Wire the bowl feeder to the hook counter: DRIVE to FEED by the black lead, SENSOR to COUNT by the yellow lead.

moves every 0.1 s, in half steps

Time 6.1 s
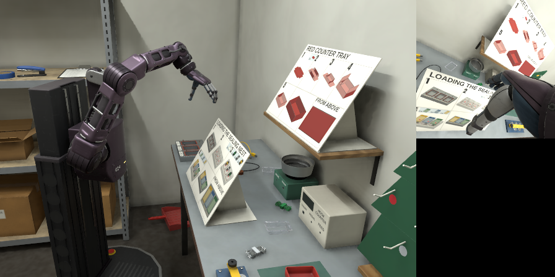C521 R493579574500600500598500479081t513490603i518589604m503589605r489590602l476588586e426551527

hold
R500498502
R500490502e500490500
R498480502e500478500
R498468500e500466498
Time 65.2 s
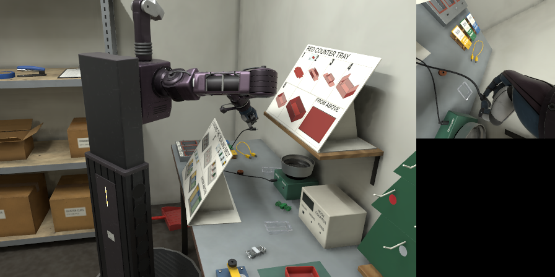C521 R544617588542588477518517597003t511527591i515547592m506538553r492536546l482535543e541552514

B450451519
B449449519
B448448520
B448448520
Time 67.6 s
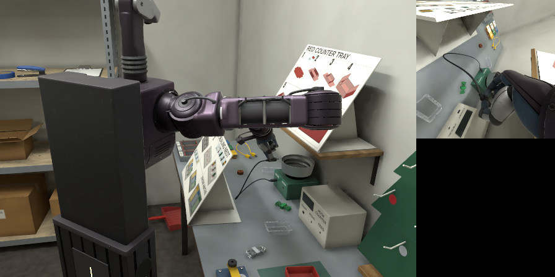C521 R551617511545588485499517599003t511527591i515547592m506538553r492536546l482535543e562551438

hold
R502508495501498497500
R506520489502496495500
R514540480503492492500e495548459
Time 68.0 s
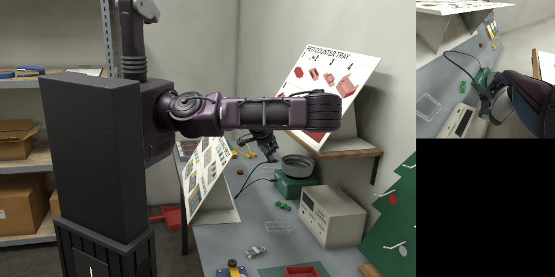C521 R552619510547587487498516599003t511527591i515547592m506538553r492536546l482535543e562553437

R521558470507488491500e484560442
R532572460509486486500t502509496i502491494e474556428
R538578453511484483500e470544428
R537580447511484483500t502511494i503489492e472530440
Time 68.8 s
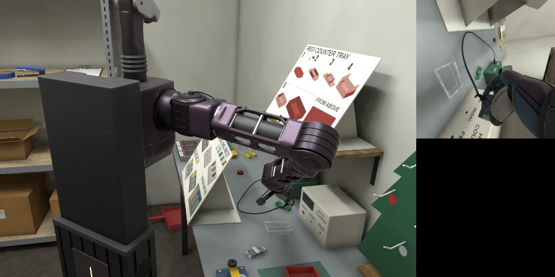C521 R565647492561579505483507598002t510528591i516547591m506538553r492536546l482535543e555565418

R530558450499498503500t503508496i501492495e501502502
R529542463i500493496e503502503
R527528475e505502507
R519516488e505500507
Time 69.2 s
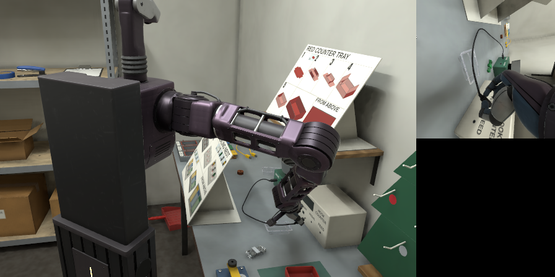C521 R572659482561579506482507598003t511527591i515547592m506538553r492536546l482535543e555566419

R512506497e501502504
R506500504500500500500e501500502
Re500500500
hold
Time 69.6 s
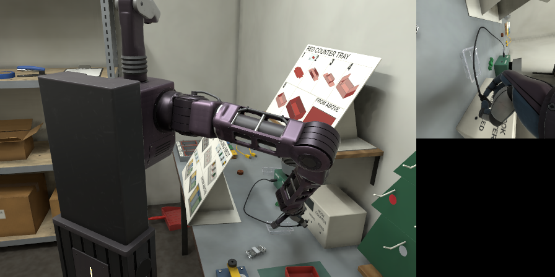C521 R574660482561579506482507598003t511527591i515547592m506538553r492536546l482535543e555566419

R498498501
hold
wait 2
R504508499500502504500
R509518496499506509500
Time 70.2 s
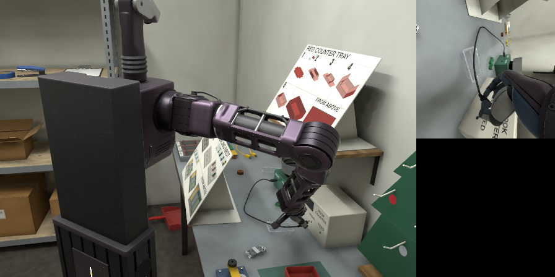C521 R574660481560580505482507598003t511527591i515547592m506538553r492536546l482535543e555566420

R518532491500510515500
R523538487500512517500
R526532490500510515500
R524520495499508509500
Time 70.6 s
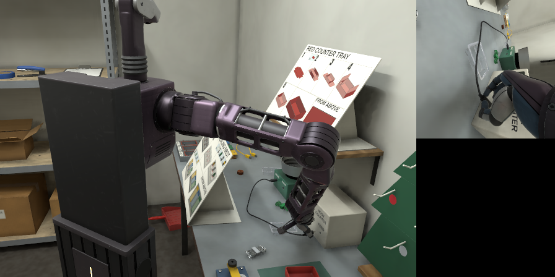C521 R579668479550587501489505599003t511527591i515547592m506538553r492536546l482535543e558568424

R517510500500504504500
R509504501
hold
R501498502
R499498503
hold
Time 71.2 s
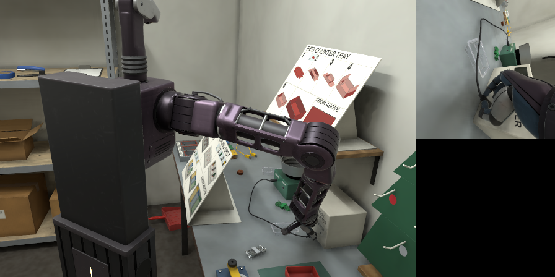C521 R581669479549587500490505599003t511527591i515547592m506538553r492536546l482535543e558568426

hold
R501498502
R503498503
R504496505501500497500
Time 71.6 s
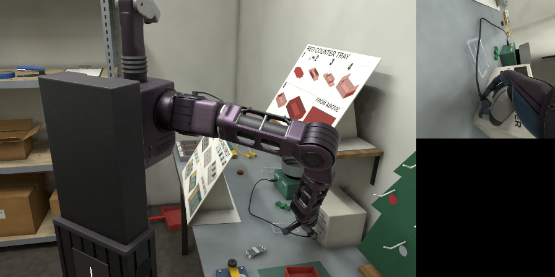C521 R582669479549587500490505599003t511527591i515547592m506538553r492536546l482535543e558568426

R504496505502500493500
R503494503501500487500
R503490501503498481500
R503490501503498481500e496506495
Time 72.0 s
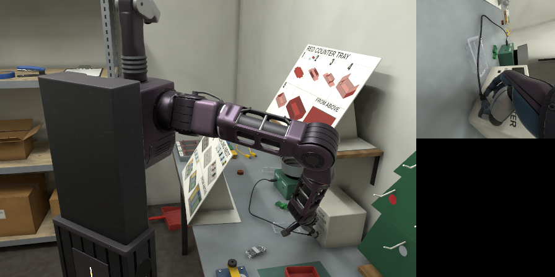C521 R583667480556583502490504599003t511527591i515547592m506538553r492536546l482535543e559569427

R503492501502498484500e495506493
R505494502501500491500t501509496i502492495
R507496502t501510496i502491495
R505498502t501511495i502490494
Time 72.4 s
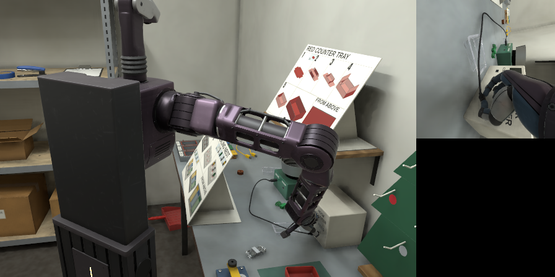C521 R584666480562579503490504599002t512527591i517546591m506538553r492536546l482535543e558569426

Rt501513493i501489493
Rt502515492i501488492
Rt502516491i503486491
Rt503518490i503485490
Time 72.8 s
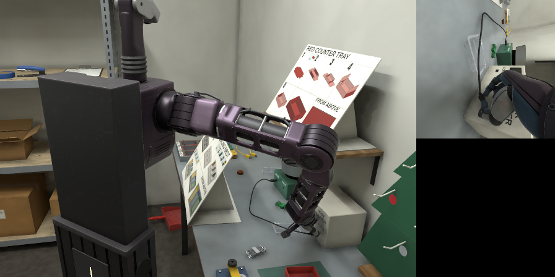C521 R584666480562579503490504599002t512527591i516546591m506538553r492536546l482535543e558569426

hold
hold
hold
R503500503
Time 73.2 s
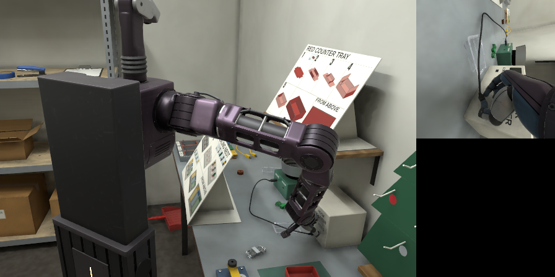C521 R584666480562579503490504599002t512527591i516546591m506538553r492536546l482535543e558569426

hold
R505500502
hold
hold
